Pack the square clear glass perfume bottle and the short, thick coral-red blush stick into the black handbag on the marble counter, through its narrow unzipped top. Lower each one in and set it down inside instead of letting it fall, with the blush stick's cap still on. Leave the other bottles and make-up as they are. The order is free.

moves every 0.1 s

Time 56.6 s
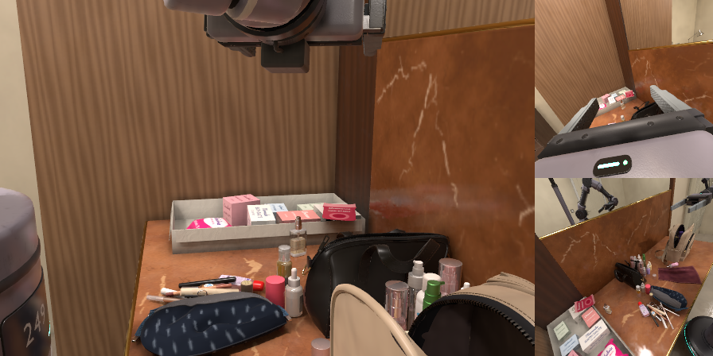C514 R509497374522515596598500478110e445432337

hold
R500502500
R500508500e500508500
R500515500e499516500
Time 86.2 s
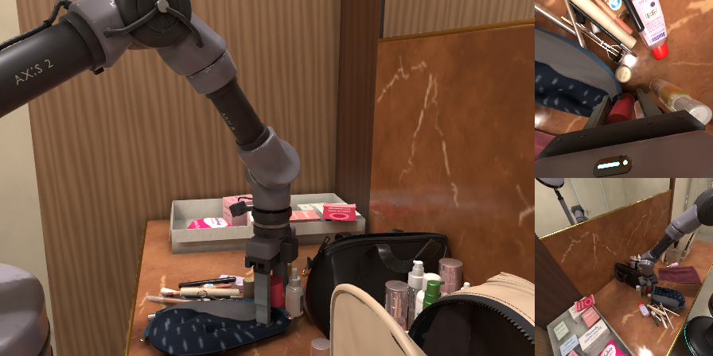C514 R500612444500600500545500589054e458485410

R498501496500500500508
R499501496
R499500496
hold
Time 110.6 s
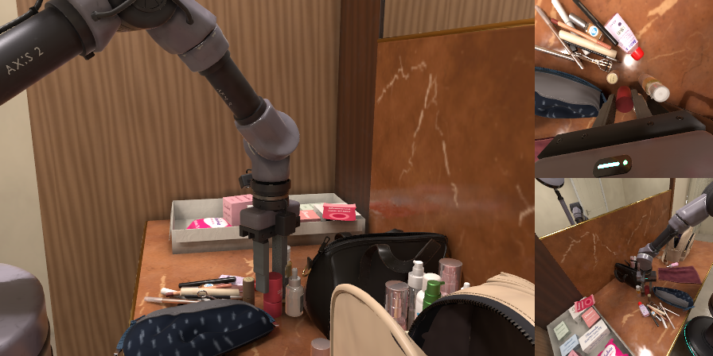C514 R500601448500600501568500574033e455479409

hold
R500500500
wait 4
R500502500
R500504500
R500505500
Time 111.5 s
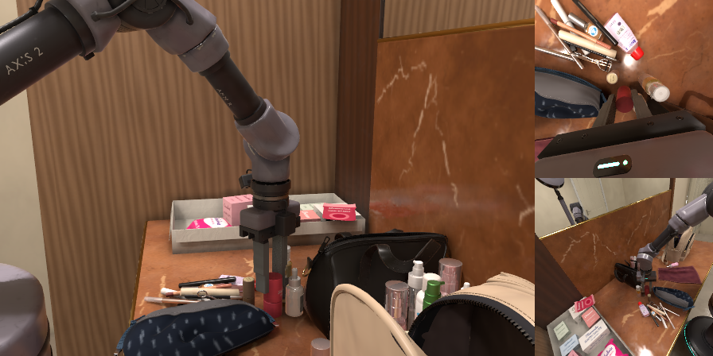C514 R500601448500600501568499573033e455479410

R500506500
R500506500
hold
R500501500
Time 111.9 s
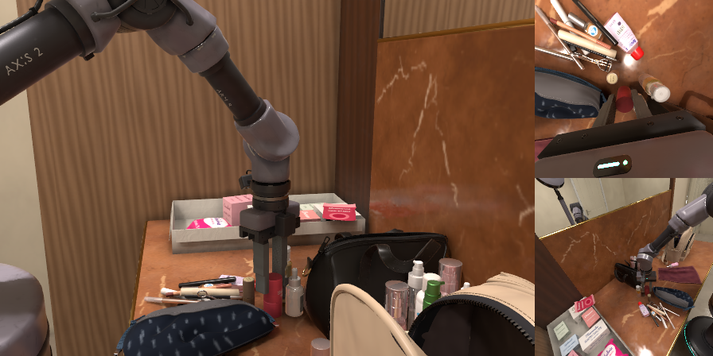C514 R500601448500600501568500573033e455480410

R500497500
R500491500
R500487500
R500491500
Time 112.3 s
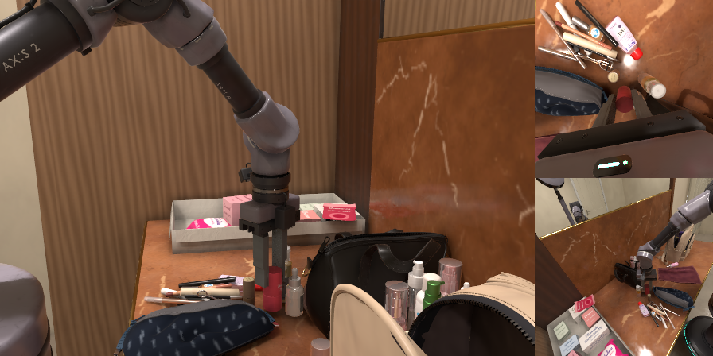C514 R500597448500600501568499573033e454478409

hold
hold
R500484500
R501467500
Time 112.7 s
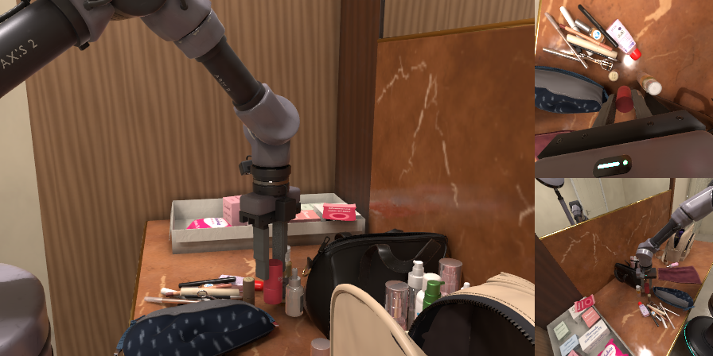C514 R500592448500600501568499573033e452476408

R502453500501503499500
R505444500503506499500
R510441500505511499500
R516443499507516498500
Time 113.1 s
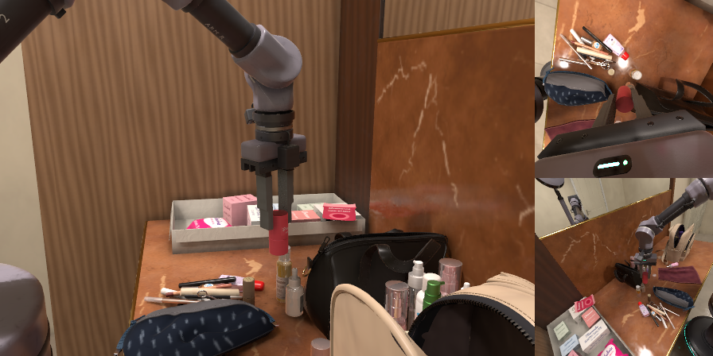C514 R504568448503600507577493563033e446465400

R527449496509518498500
R538456493510518498500
R550471489510517497500
R557486488510517496500
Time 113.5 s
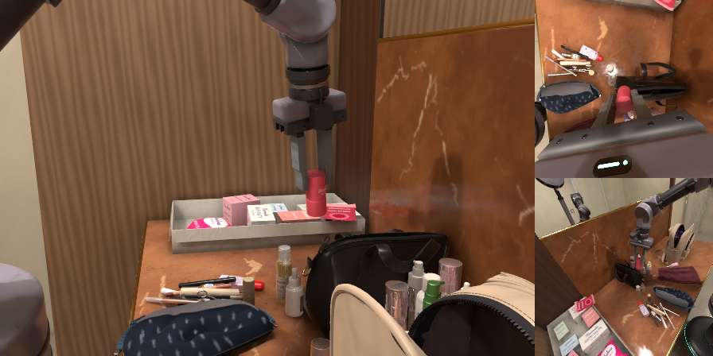C514 R518552445509598518589484542033e447462393

R560498488511517496500
R559506489511516496500
R551510493509514496500
R539511497507511496500
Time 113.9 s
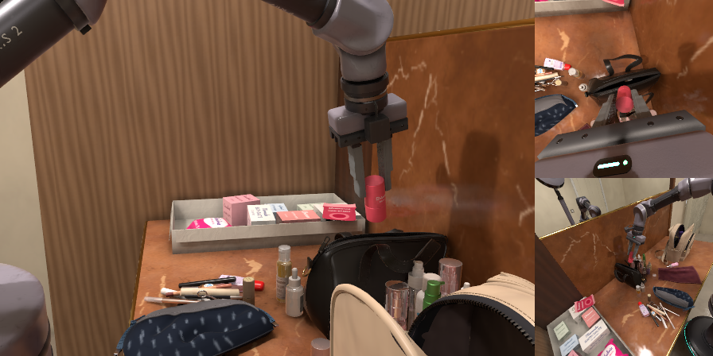C514 R545554440519594530596476515033e459471390

R522507499504506497500
hold
hold
hold
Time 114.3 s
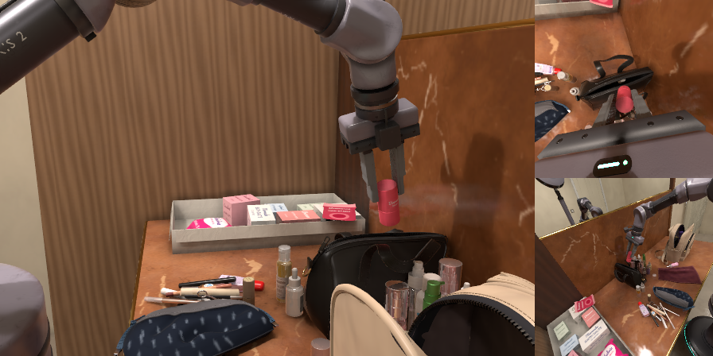C514 R548555440522592531596473511033e462474389

hold
R499506506515499503500
R497512510530498506500
R499515508534498506500
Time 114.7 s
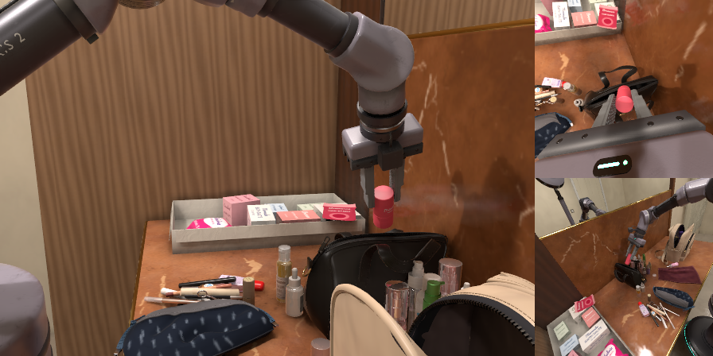C514 R548559443516582555597477506033e464474385

R501515507531499505500
R501514505519500503500
R501513501
R499513500
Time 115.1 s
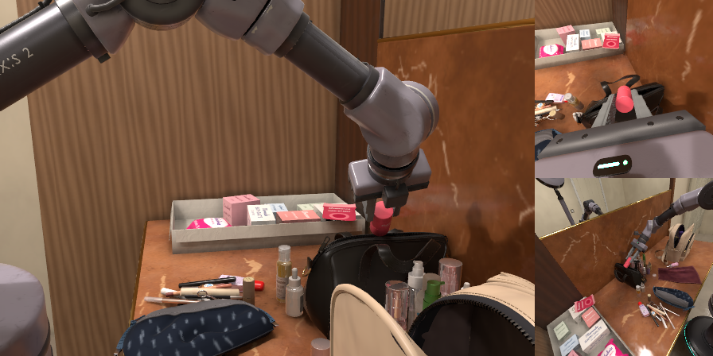C514 R548565445513568573598479501033e470481380

R499512501
R499512507
R497512513
R496514515500500500500
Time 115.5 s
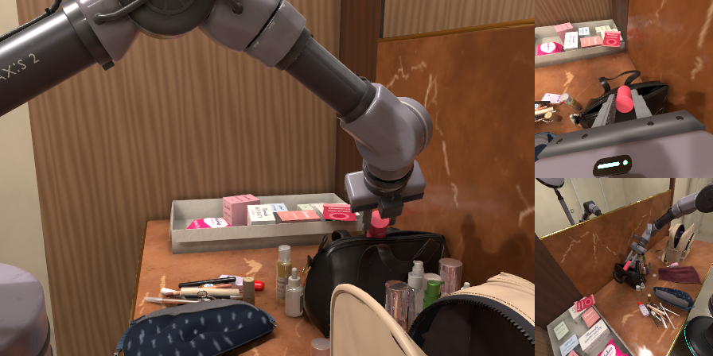C514 R547570448513568573598479501033e471483381

R496515514
R498511509
R499505504
hold
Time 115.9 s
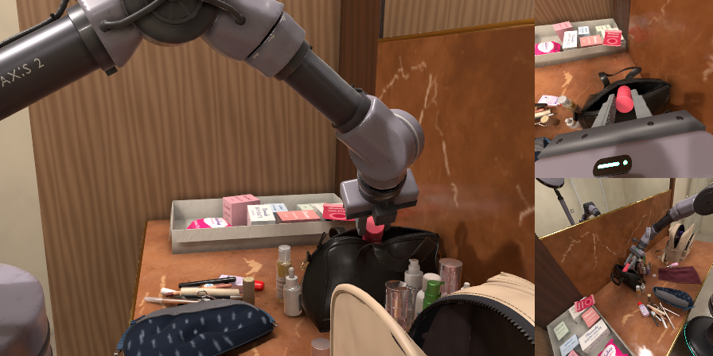C514 R546573451513567573598479501033e472485384

hold
hold
hold
hold
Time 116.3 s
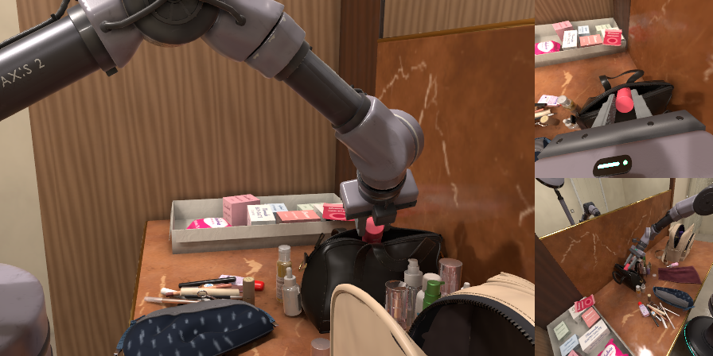C514 R546574451513567573598479501033e472485384

hold
hold
hold
hold
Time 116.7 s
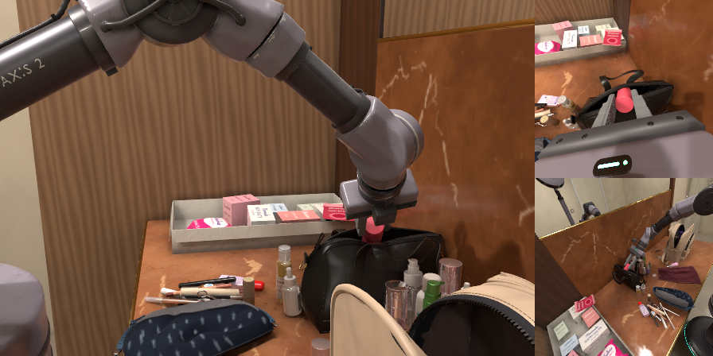C514 R546573451513567573598479501033e472485384

hold
R503500492496500499500
R506501486492500498500
R506502486485500497500
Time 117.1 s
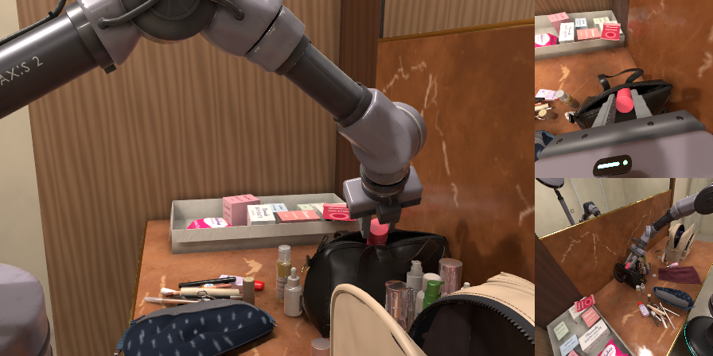C514 R548574447514573567597478503033e472484383

R505504490479500496500
R503504496474500494500
R502503500471500493500
R501501503470501493500
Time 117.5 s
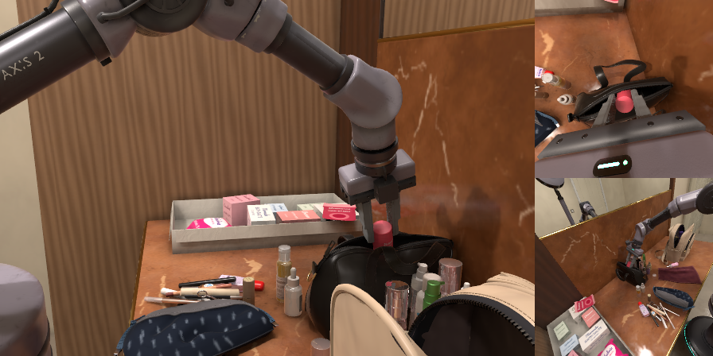C514 R549575446521591535595473514033e467482391

R501501504472501493500
R501500503482501495500
hold
hold
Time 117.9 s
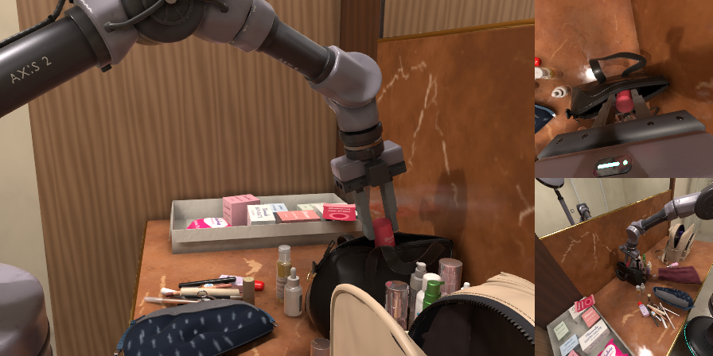C514 R549574447527595516594471519033e465484400

R499502501499500500500
R499502501
hold
hold
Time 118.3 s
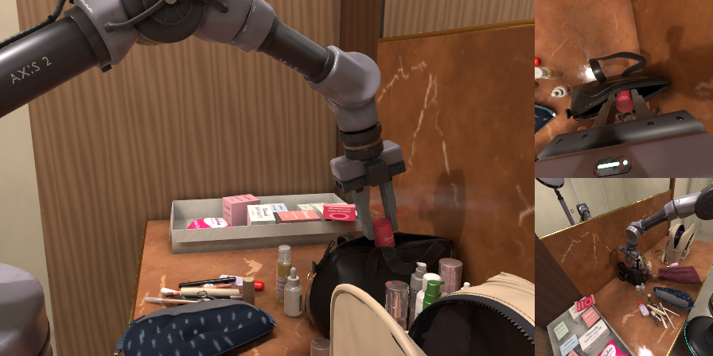C514 R549574447527595515594471519033e465484400

hold
hold
R499502501498498500500
R498503502489488497500
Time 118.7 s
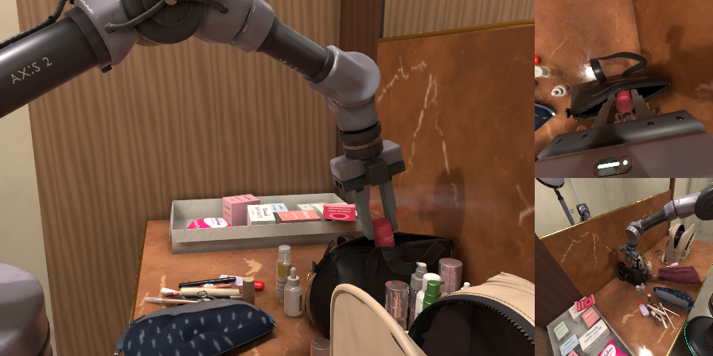C514 R549574447527595513592471524033e465484400

R497505503480481495500
R497506505479492495500
R498506506483509495500
R498506508486518490500
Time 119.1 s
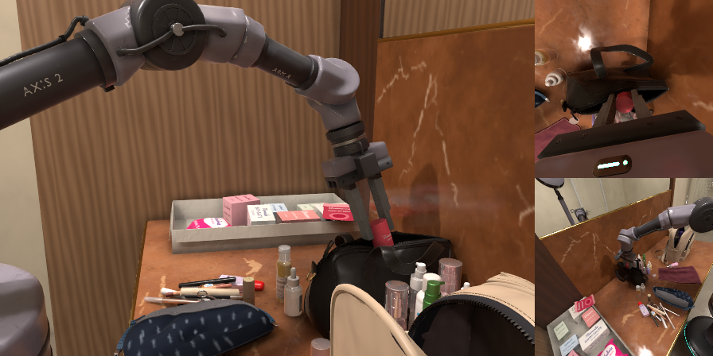C514 R548575448533594491589473537033e463492410

R497508509487518485500
R496508512483507484500
R495507513480496486500
R497505509487495491500
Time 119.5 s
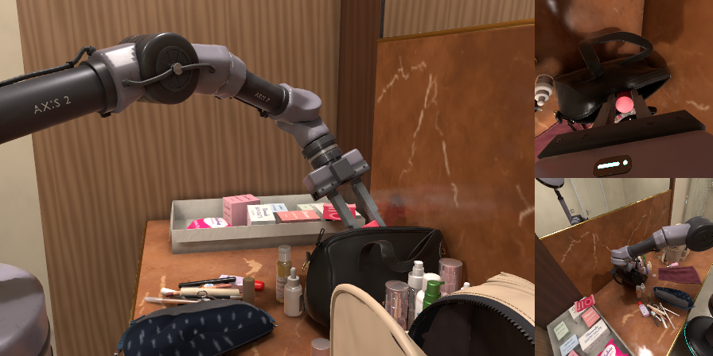C514 R547578453551578464585462536033e459503422

hold
hold
hold
hold
